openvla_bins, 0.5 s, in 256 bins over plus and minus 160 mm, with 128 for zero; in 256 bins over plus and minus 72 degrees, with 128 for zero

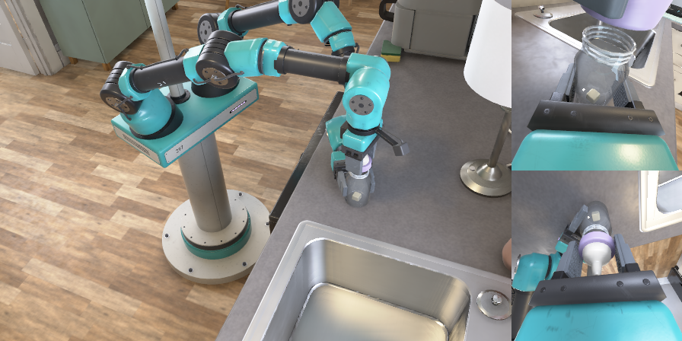R 245 -25 1116, 10 70 70, -59 61 -53, 52. L 254 40 1186, 9 77 -63, -99 13 1, 57. Camera 939, -10 -70 -70

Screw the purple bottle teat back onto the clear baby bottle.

128 130 132 128 128 128 119 128 128 128 128 128 128 132
